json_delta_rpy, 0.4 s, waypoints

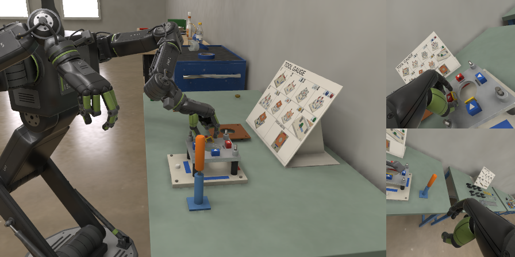R 430 -331 245, 0 0 -100, 100 -8 0, 41, tips 15 19 124, 24 75 125, 6 75 126, -10 40 66, -21 39 60. L 580 10 98, 24 14 -96, -84 -46 -28, 14, tips 15 -26 124, 15 -68 125, 6 -44 74, -10 -40 66, -21 -39 60. Base. Camera 882 -916 517, -33 87 -37, 93 36 2

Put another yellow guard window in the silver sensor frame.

{"right": {"position": {"x": 0.2, "y": -0.1, "z": -0.1}, "grip": 0.43, "thumb": {"thumb_x": 0.1, "thumb_y": 0.1, "thumb_z": 0.0}, "index": {"index_x": -0.1, "index_y": 0.4, "index_z": 0.0}, "middle": {"middle_x": -0.5, "middle_y": 0.8, "middle_z": 0.1}, "ring": {"ring_x": 0.0, "ring_y": 0.1, "ring_z": -0.1}, "little": {"little_x": 0.3, "little_y": 0.0, "little_z": 0.0}}, "left": {"position": {"x": -0.2, "y": -0.2, "z": -1.1}, "grip": 0.09, "thumb": {"thumb_x": 0.0, "thumb_y": -3.5, "thumb_z": 0.0}, "index": {"index_x": 0.0, "index_y": 4.0, "index_z": 0.0}, "middle": {"middle_x": -0.1, "middle_y": -0.6, "middle_z": -0.5}, "ring": {"ring_x": -0.1, "ring_y": -0.2, "ring_z": -0.5}, "little": {"little_x": 0.2, "little_y": 0.0, "little_z": 0.1}}, "base": {"forward": 0.1, "left": 0.0, "turn_left": 0.0}}
